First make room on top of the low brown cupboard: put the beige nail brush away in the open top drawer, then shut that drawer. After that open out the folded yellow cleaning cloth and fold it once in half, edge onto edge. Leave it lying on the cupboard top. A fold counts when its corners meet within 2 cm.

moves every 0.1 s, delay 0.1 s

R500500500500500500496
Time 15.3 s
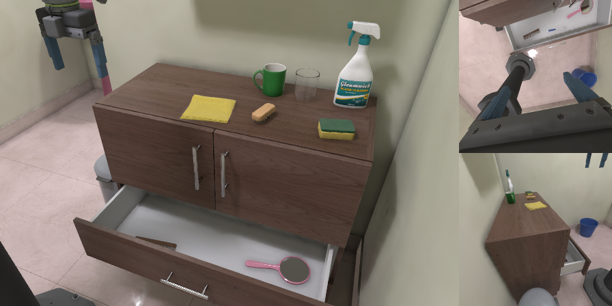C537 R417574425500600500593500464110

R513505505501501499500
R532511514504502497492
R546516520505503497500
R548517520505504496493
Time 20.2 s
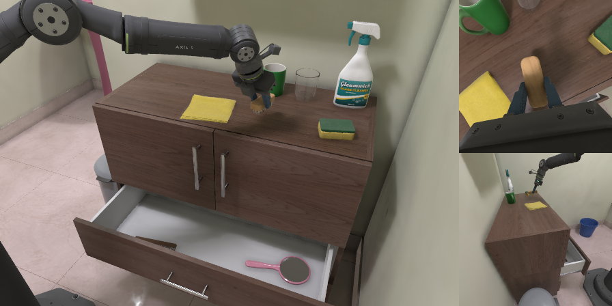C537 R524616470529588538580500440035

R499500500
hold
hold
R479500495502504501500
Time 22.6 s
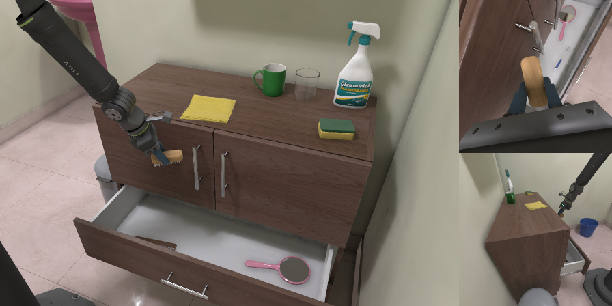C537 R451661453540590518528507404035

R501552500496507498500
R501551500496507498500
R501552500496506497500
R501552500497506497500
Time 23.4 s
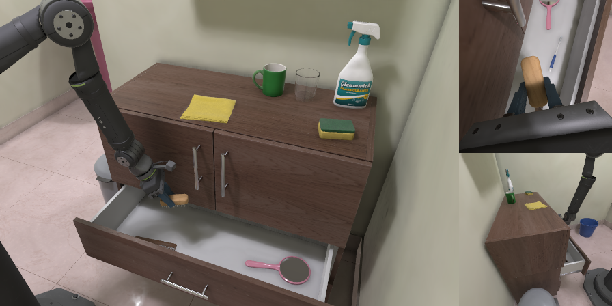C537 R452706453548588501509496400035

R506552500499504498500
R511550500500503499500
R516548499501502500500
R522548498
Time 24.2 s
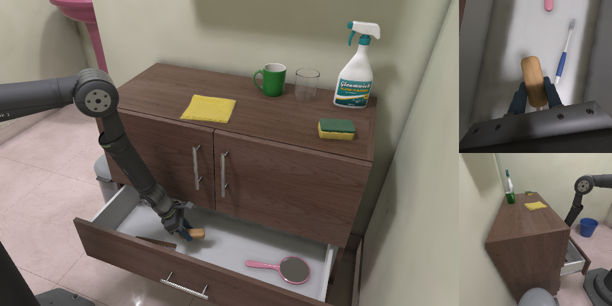C537 R466748452548588502505499400035

R505528501501499501500
R502516501
hold
hold
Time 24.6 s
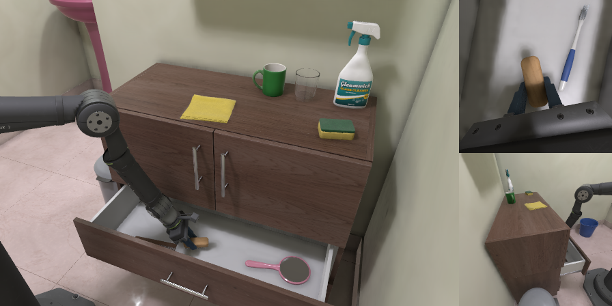C537 R467755452547588503506500400035

hold
R500501500
R500503499
R500504499
R500504499
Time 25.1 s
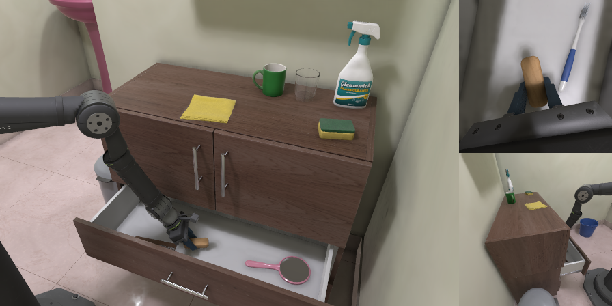C537 R467756452547588503506500400035

R500504499
R500504499
R500500500
hold
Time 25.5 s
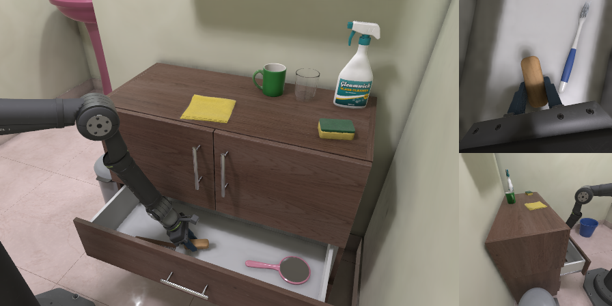C537 R468757452547588503506500400035

hold
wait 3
R500500500500500500518
hold
hold
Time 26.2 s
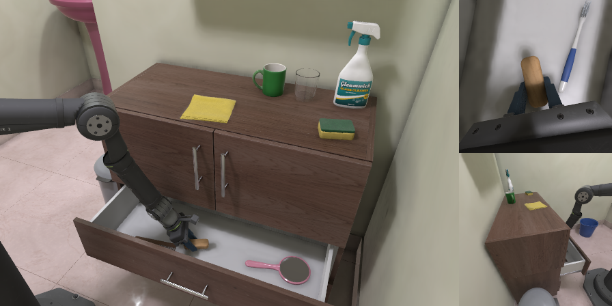C537 R467757452547588503506500400038

hold
hold
R495486500
R487466498
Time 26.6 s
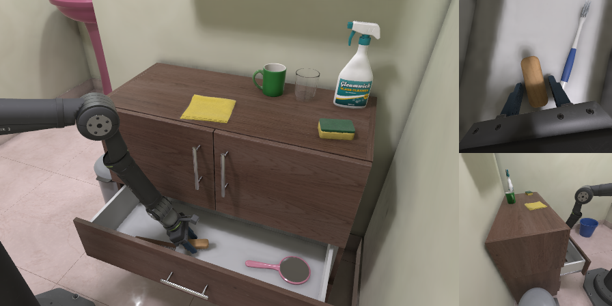C537 R467757452547588503506500400053

R483451497501499500500
R481449496501497500491
R480449494501494499500
R479449491501491499482
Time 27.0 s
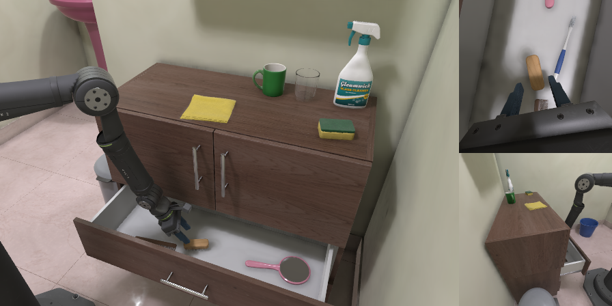C537 R460737450547588505509501400053

R480452488502488499500
R479452486502485498479
R477457483503483497500
R476463478503482496491
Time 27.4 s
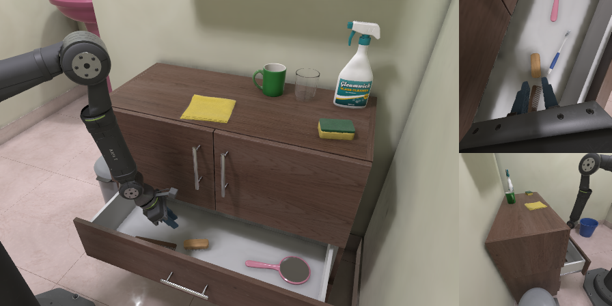C537 R451716445548586517529503404026

R474474473503483495500
R473484468503483494493
R471492461504482493500
R470499459504483493496
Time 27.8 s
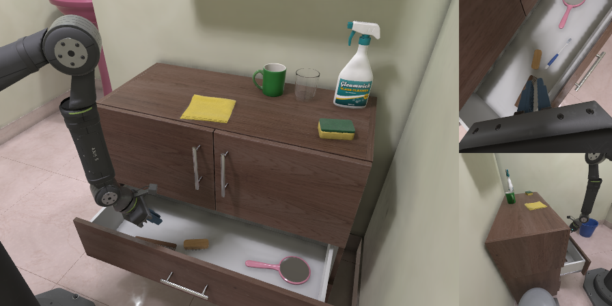C537 R439705433548581533552504415010

R470507459503484492500
R472514463503485492495
R479525473503488494500
R488538486502492495500
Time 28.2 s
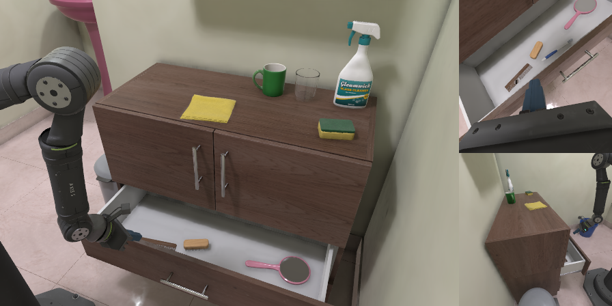C537 R427709416547574548571500429000

R497545499501496497500
R501545506
R502533507
R501515504
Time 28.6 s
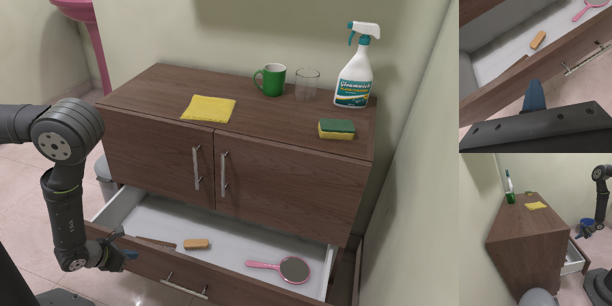C537 R426728416547572552575499433000

hold
hold
R502500504
R503500509
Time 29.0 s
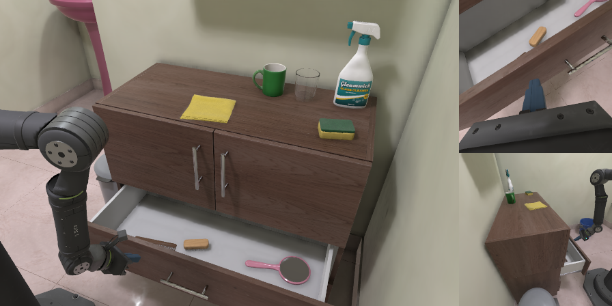C537 R426729417547572551574499433000

R504500509
R503500508
R503500506
R503500506
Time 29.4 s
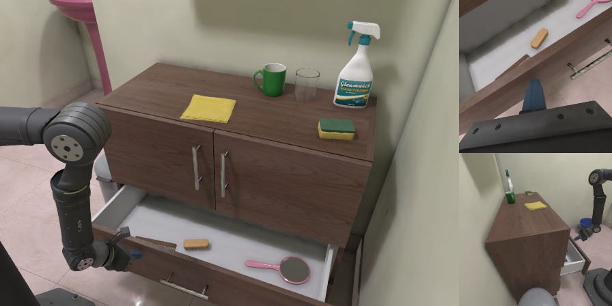C537 R427730421547572551574499433000

R503500507
R505500511
R506500514
R506500515
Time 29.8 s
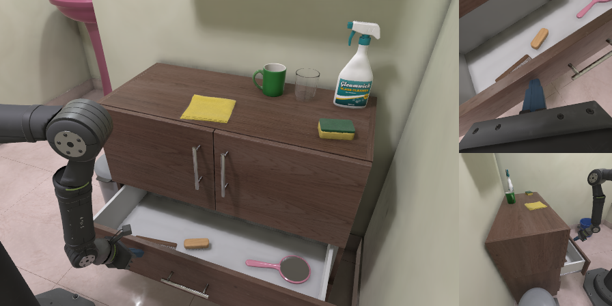C537 R428730422547573550574499433000

R507500518
R508500520
R510500524
R511500527
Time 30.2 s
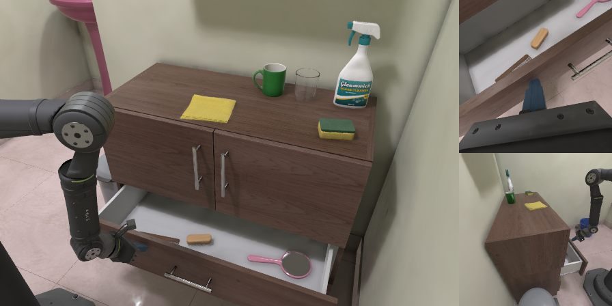C537 R430729428547573550574499433000

R512500530
R513500532
R514500534
R514500535
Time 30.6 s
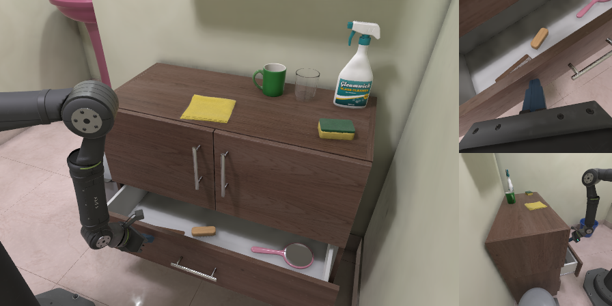C537 R434729439547573550574499433000

R514500534
R514500534
R514500534
R514500534
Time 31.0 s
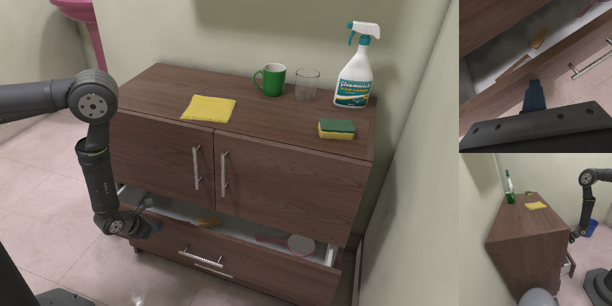C537 R439729452547573550574499433000

R513500532
R512500529
R511500526
R510500523
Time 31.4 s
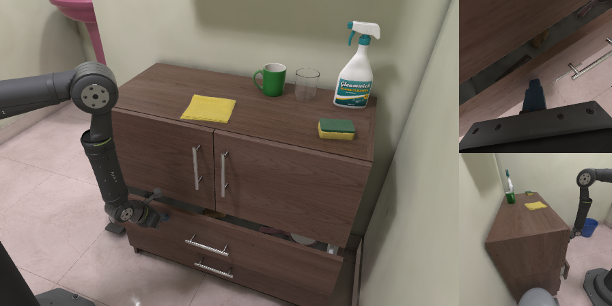C537 R444729463547573550574499433000

R508500520
R508500518
R507501516
R506501513
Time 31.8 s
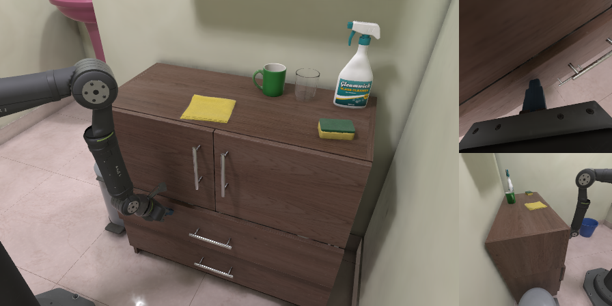C537 R446729469547573550574499433000

R505501511
R505501510
R505501510
R504501509
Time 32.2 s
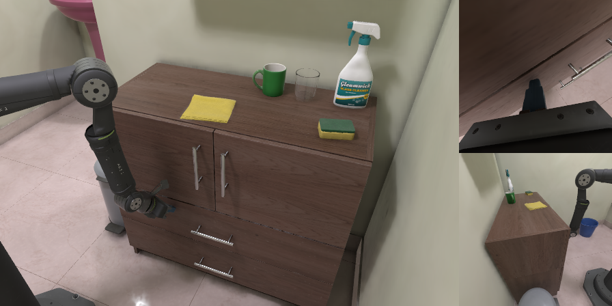C537 R447729472547572551574499433000

R504501509
hold
hold
R498487491500500499500
R492473473498501498500
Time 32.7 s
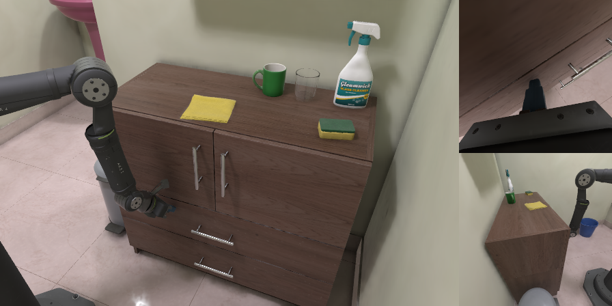C537 R447727471548572550574498433000

R486466460497503499500
R487463461496504501510
R491458468496506503507
R494453476495507506511
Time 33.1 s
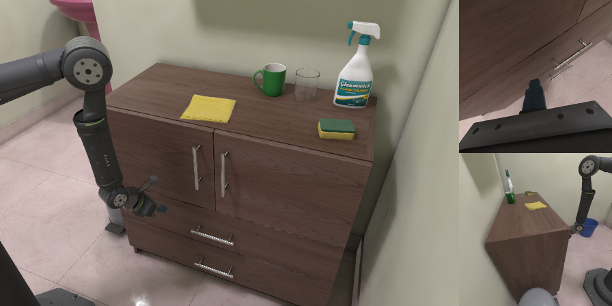C537 R442711455550575543570495428000

R498449485494509508500
R502447493494510510509
R504445498495510511500
R504446499494510510516
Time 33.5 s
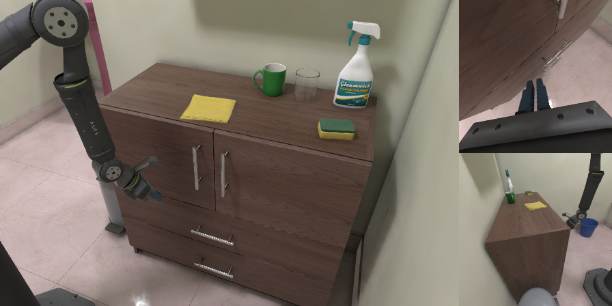C537 R442689451544585531560498420017

R504446500494511509500
R503449500494510509506
R503460499495508507500
R503472499496506505500
